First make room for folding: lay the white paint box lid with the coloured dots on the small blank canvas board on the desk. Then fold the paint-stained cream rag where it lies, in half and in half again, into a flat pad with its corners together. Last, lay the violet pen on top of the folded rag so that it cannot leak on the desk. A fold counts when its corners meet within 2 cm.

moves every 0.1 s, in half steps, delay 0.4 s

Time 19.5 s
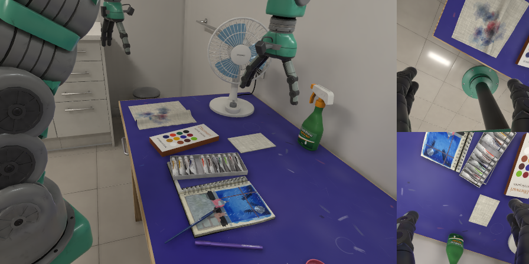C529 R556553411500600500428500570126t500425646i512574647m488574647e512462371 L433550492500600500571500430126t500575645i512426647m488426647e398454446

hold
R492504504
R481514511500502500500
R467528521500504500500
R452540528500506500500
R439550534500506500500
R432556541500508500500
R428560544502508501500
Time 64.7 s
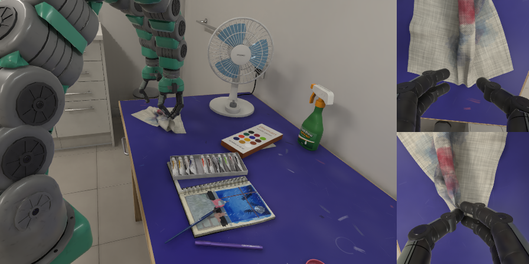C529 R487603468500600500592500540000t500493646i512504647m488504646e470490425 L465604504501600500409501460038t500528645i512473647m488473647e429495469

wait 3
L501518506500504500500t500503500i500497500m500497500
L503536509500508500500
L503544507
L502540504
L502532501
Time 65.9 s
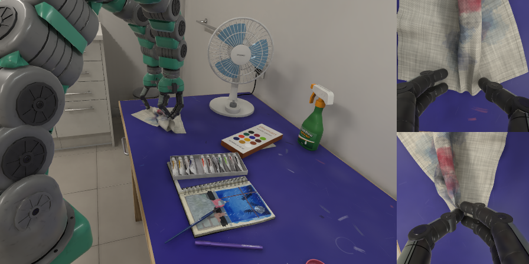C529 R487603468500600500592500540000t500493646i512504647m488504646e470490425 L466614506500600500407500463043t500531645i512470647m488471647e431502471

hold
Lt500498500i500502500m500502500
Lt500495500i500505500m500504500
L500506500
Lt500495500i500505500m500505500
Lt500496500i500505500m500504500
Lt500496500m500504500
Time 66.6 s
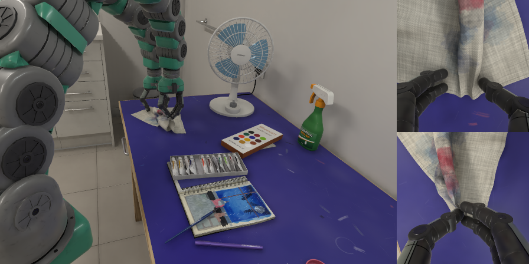C529 R487603468500600500592500540000t500493646i512504647m488504646e470490425 L466615506501600500407501463041t500530645i512472646m488472646e432504472

Lt500496500i500504500m500504500
Lt500496500i500504500m500504500
Lt500496500i500504500m500504500
Lt500496500i500504500m500504500
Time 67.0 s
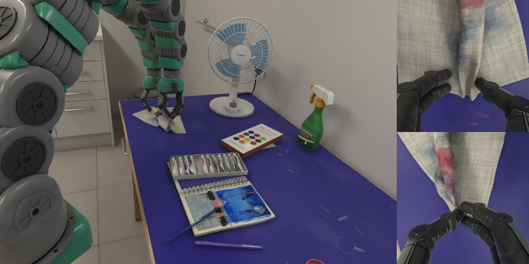C529 R487603468500600500592500540000t500493646i512504647m488504646e470490425 L466615506501600500407501463032t500525645i512477646m488476646e432504472

Lt500496500i500504500m500504500
Lt500496501i500504501m500504501
Li500504501m500504501
Lt500496500i500504500m500504500
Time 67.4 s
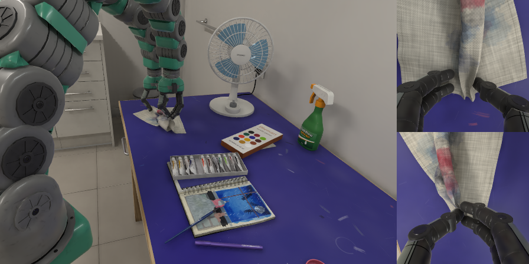C529 R487603468500600500592500540000t500493646i512504647m488504646e470490425 L466615506501600500407501463023t500521645i512481646m488481646e432504472

Lt500495500i500505500m500505500
Lt500495500i500505500m500505500
Lt500496500i500505500m500505500
Lt500496500i500505500m500505500
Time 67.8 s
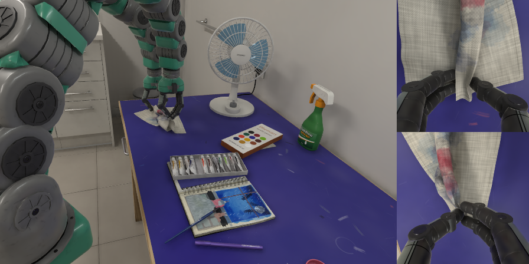C529 R487603468500600500592500540000t500493646i512504647m488504646e470490425 L466615506501600500407501463015t500517646i512485647m488485647e432504472

Lt500496500i500505500m500505500
Lt500496500i500505500m500504500
L498508499t500496500i500505500m500505500
Lt500495500i500505500m500505500
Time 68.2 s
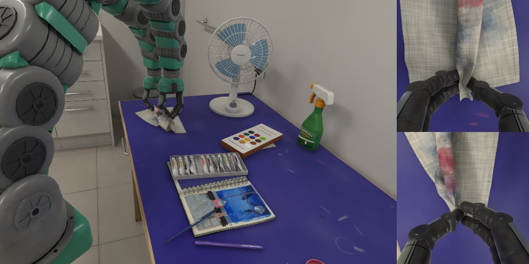C529 R487603468500600500592500540000t500493646i512504647m488504646e470490425 L466615506501600500407501463004t500512645i512491647m488491646e432504472

Lt500501500i500506500m500505500
L498508499t500497499i500503499m500503499
L498508499t500490496i500508497m500508497
L498506499t500484493i500511494m500511494
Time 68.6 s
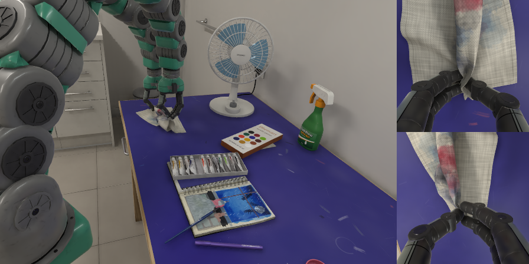C529 R487603468500600500592500540000t500493646i512504647m488504646e470490425 L466615506501600500407501463000t500509646i512494647m488494647e432504472

Lt500484492i500512494m500512494
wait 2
R501494503 L499490504
R499486504 L500476507
R499482504 L501462513500498500500
R500484507 L503456514502496501500
R502484508 L505454518
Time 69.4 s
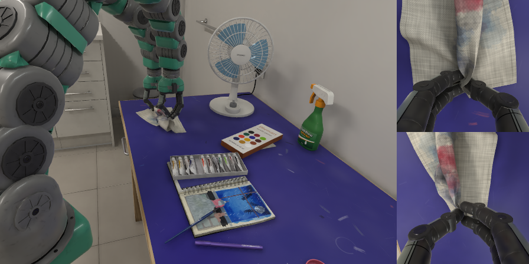C529 R487603468500600500592500540000t500493646i512504647m488504646e470490425 L466615505501600500407501463000t500508646i512495647m488496647e432503472

R502484508 L510456521500498500500
R503484509 L514458526
R504484512 L516460530
R505476518 L522458536
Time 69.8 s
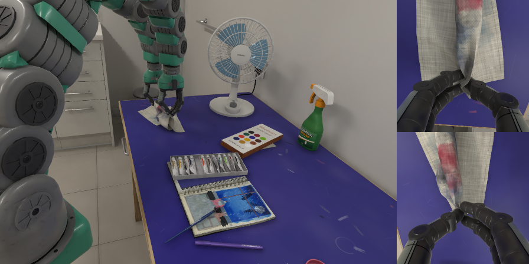C529 R487600469500600500592500540000t500493646i512504647m488504646e470488424 L466608508500600500407500462000t500508646i512495647m488496647e431500471

R507466526 L522458536
R510456535 L524458540
R512450539 L522462539
R511456534 L520466532
